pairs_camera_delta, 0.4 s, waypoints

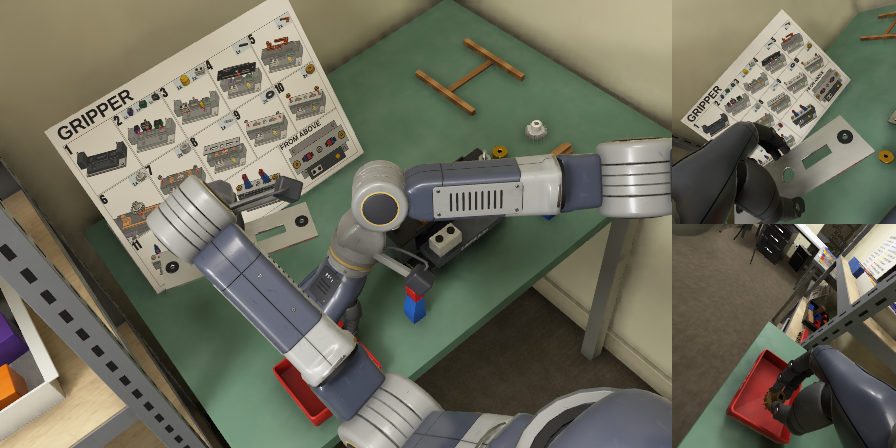R 3 161 979, 16 59 79, -79 56 -26, 8, tips 15 34 124, 23 58 125, 6 57 125, -10 43 56, -22 42 51. L -131 23 960, 15 57 81, 30 75 -59, 56, tips 15 -10 125, 24 -81 125, 6 -81 125, -10 -43 56, -22 -41 51. Base. Camera 940, -16 -59 -79

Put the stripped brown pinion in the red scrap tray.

R: position x=+1 y=+2 z=+3 rotation rx=+0.4 ry=+0.1 rz=-0.2 grip=-8 thumb thumb_x=+0 thumb_y=+9 thumb_z=-2 index index_x=-1 index_y=-6 index_z=-2 middle middle_x=+0 middle_y=-5 middle_z=-2 ring ring_x=+0 ring_y=+0 ring_z=+0 little little_x=+0 little_y=+0 little_z=+0 | L: position x=+0 y=+0 z=+0 rotation rx=-0.1 ry=-0.3 rz=-0.3 grip=-15 thumb thumb_x=+0 thumb_y=-12 thumb_z=-1 index index_x=-1 index_y=+6 index_z=-1 middle middle_x=+1 middle_y=+6 middle_z=-2 ring ring_x=+0 ring_y=+0 ring_z=+0 little little_x=+1 little_y=+1 little_z=+1 | base forward=+0 left=+0 turn_left=+0.0
